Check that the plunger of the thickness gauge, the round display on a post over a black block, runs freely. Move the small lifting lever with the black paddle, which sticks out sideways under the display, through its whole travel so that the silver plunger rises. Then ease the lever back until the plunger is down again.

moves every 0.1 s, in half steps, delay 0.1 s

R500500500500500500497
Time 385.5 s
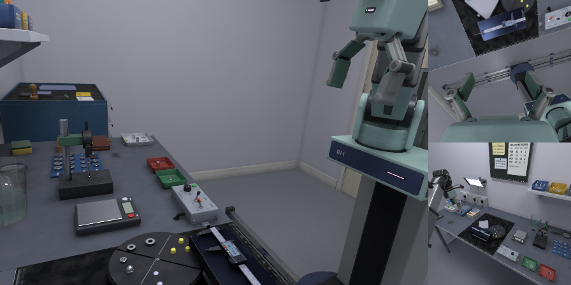C518 R552513355485599505480492598096e573467371

R493500504498504501500
R483502514496512501490
R467502527491522501500
R452504540487532502490
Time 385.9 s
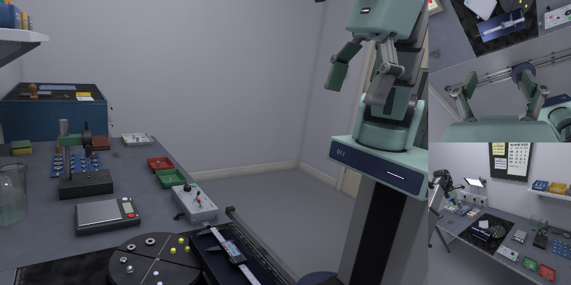C518 R550513357485599503486495599086e571468374

R435506554482546505500
R418508568479558505488
R407510577476564504500
R402510581476566504489
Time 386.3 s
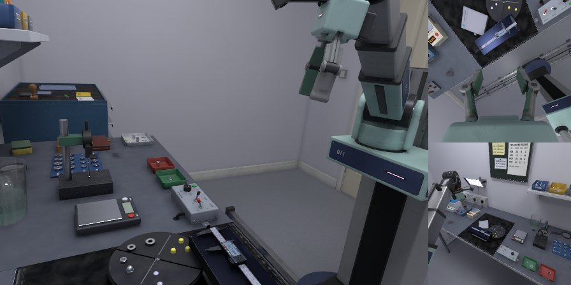C518 R536514368483598496519507598066e561469387

R401512582476568504500
R402512581478568503489
R402514581479568502500
R401514579479568502488
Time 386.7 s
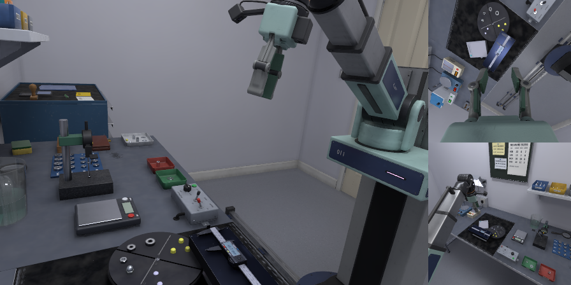C518 R518517383479597490557521580047e548472403

R401516579481568501500
R401518579481568501489
R401520579481566501500
R400520577481566501489
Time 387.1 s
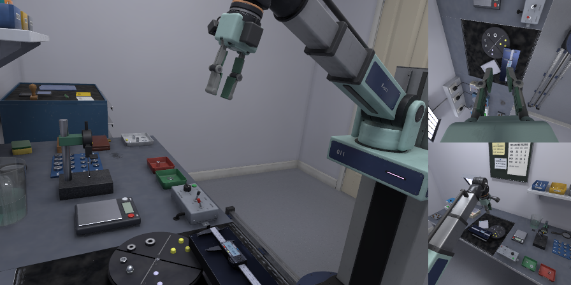C518 R500520397474596488584528546027e534475416

R400522577480566499500
R400524577482568498490
R400526577482568498500
R401528575482568498493
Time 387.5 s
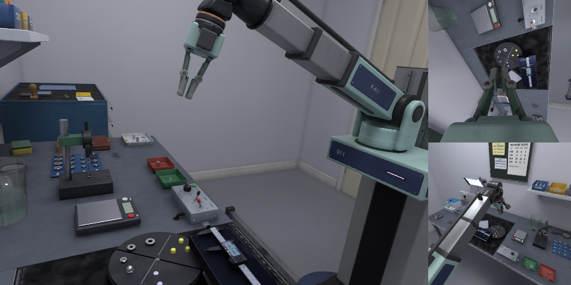C518 R482524410471595488595530504006e520479427

R400532573482566498500
R400532573482566498500
R400536570481566496500
R402540569481568496500
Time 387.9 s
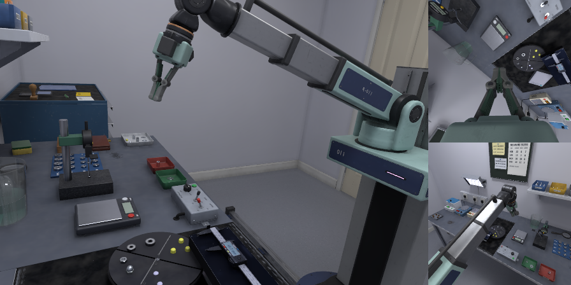C518 R464530423468594489589526462000e504484437

R401546565481568496500
R403552563481566496500
R403558556481566496500
R405566552481566496500
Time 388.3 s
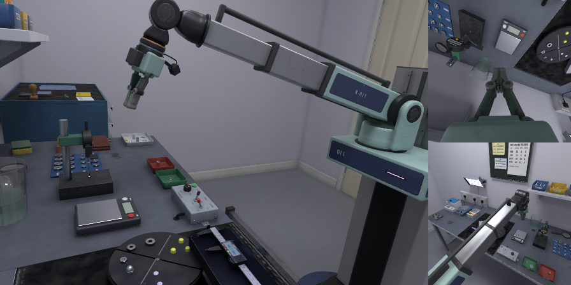C518 R446539434467594491566516426000e488492445

R413570542481562496500
R425572532482556498500
R442566522484548498500
R457556512489540498500
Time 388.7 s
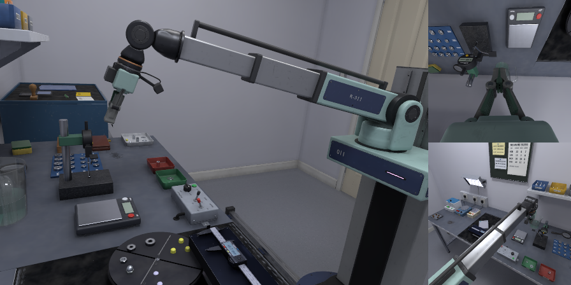C518 R432552441466594493535505407000e475503450

R472542505492528498500
R481530501494520499500
R490520500496512501500
R494512499497506499500
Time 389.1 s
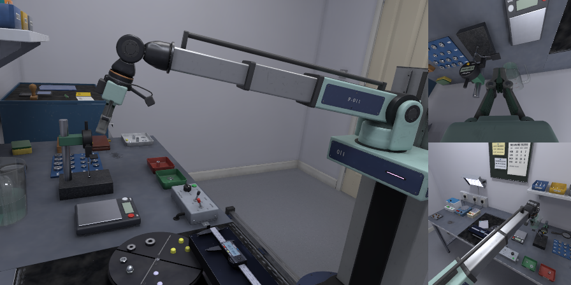C518 R428558441466594494521501402000e471508450

R497506499
R497502499500502500500
hold
hold
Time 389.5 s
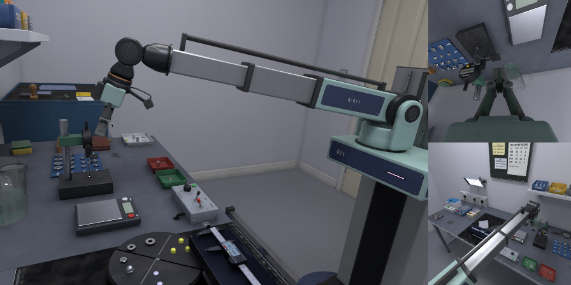C518 R427559441466594494519500402000e471509450

R500500500
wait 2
R493508500
R487516499
R477528499
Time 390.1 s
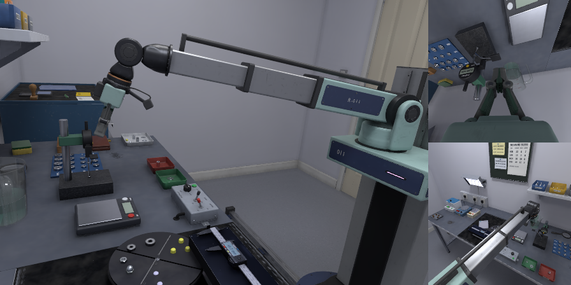C518 R426560441466594494519501402000e470510450

R474536498
R473542499
R477544499
R482540498
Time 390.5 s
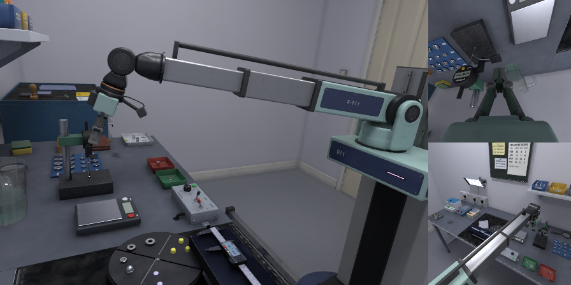C518 R422567441466594494519501402000e465516449

R489534498
R494528499
R497522499
R498518501
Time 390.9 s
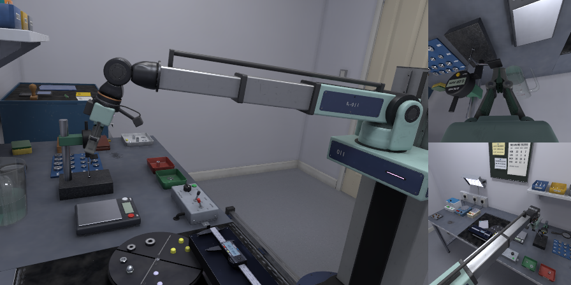C518 R420573440466594494519501402000e464521449

R500516500
R500516500
R500516500
R500518500
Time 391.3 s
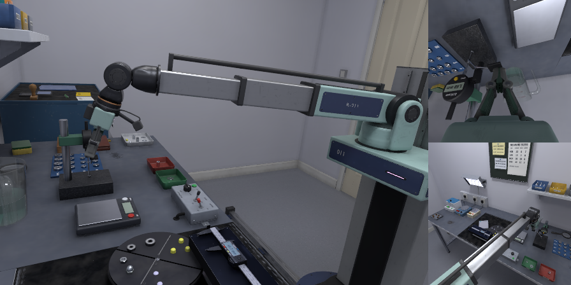C518 R420575440466594494519500402000e464524449

R500518500
R500518500
R501516502
R499514503
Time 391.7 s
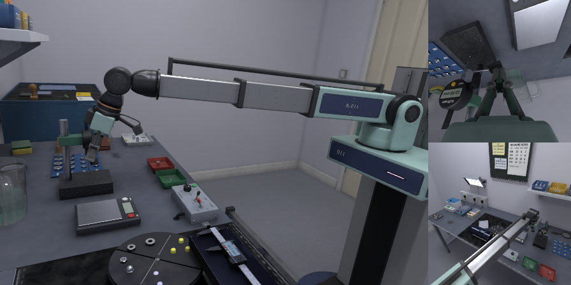C518 R420578440466594494519500402000e464526449

R498512501
R498510501
R500508500
R500508500
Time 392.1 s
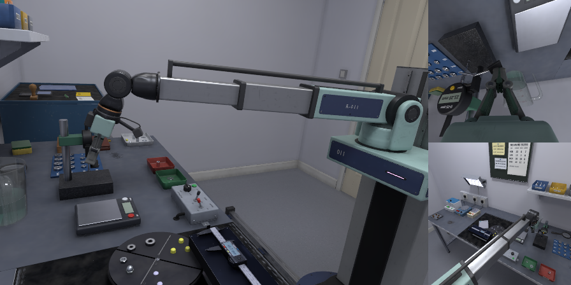C518 R420580440466594494519500402000e464528449

hold
hold
R500502500
R500498500
R500496500
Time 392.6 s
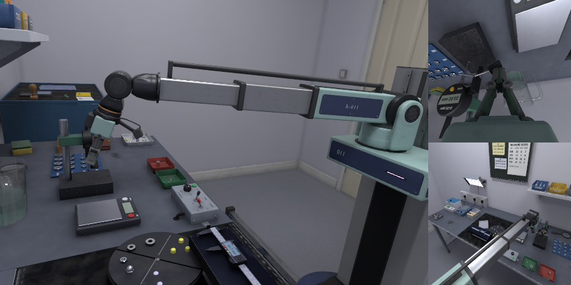C518 R420580441466594494519501402000e464528449

R500492500
R500490500
R500490500
R498490501
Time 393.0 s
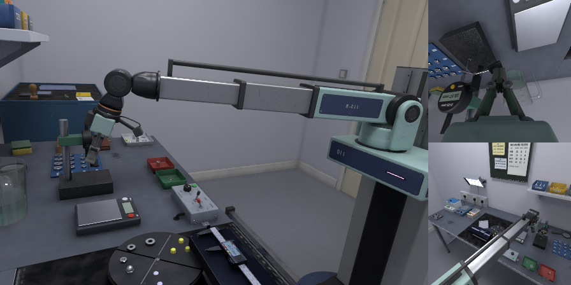C518 R420579440466594494519500402000e464526449

R498490501
R498490501
R498492501
R500492500
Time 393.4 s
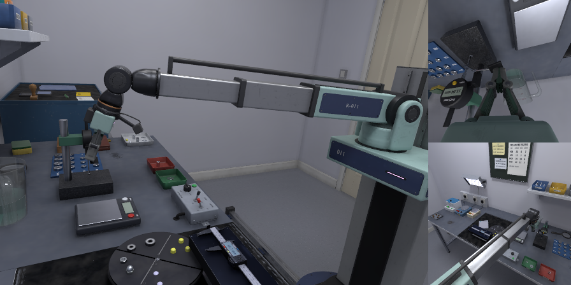C518 R420577440466594494519500402000e464525449

R500492500
R500492500
R500492500
R500492500
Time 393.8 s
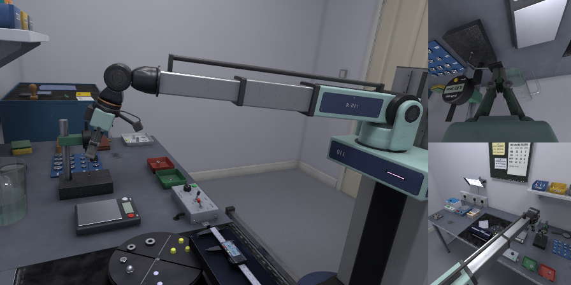C518 R420575441466594494519501402000e464523449

R500492500
R500494500
R499494498
R500494500
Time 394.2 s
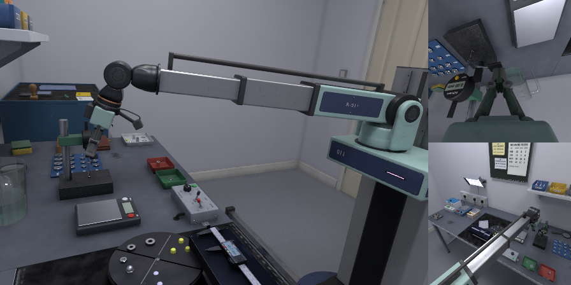C518 R420574441466594494519501402000e464522449

R500492500
hold
hold
hold
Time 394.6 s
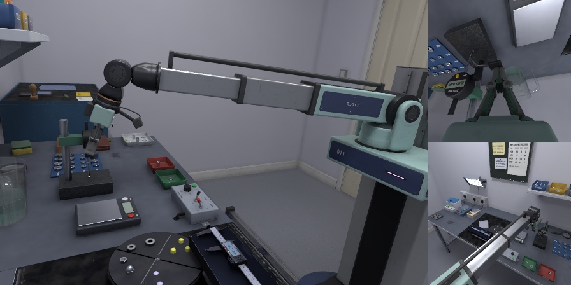C518 R420573441466594494519501402000e464521449

R503490501
R507478500
R513462501
R519450504500500500533
R531440506
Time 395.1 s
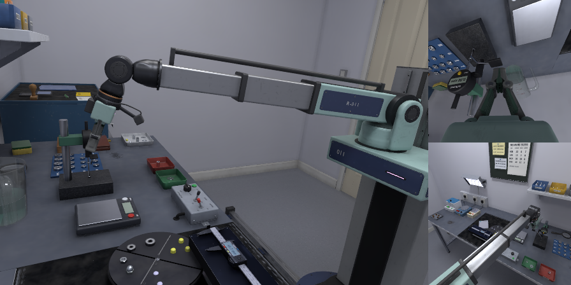C518 R421568441466594494519501402000e466516449

R539432507500500500540
R549428508500500500540
R554430509499500498540
R553440510500500500540
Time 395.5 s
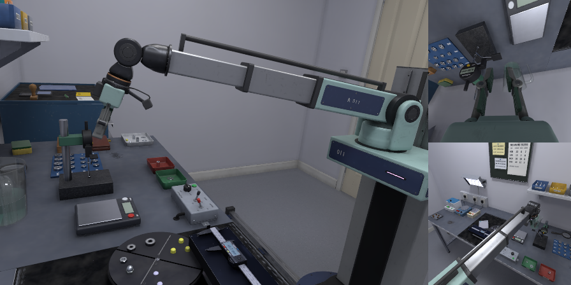C518 R429556442466594494519501402045e473505451

R547452509500500500540
R539466507500500500529
R529476504
R517486503
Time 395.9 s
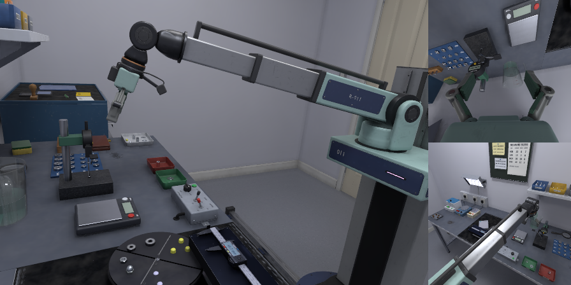C518 R437548444466594494519500402096e481499453

hold
hold
hold
hold
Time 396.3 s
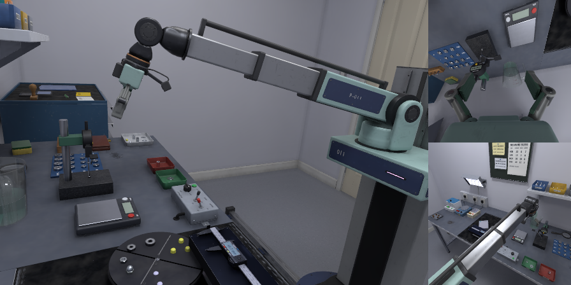C518 R438546444466594493519500402096e482498453

hold
hold
hold
hold
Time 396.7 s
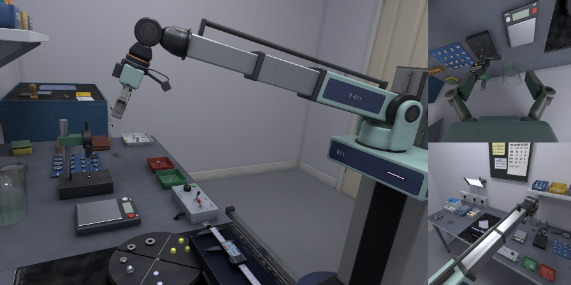C518 R438547444466594493519500402096e482498453

hold
hold
hold
hold
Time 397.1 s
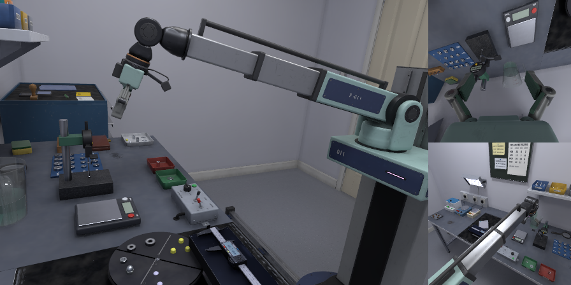C518 R438547444466594493519500402096e482498453

done
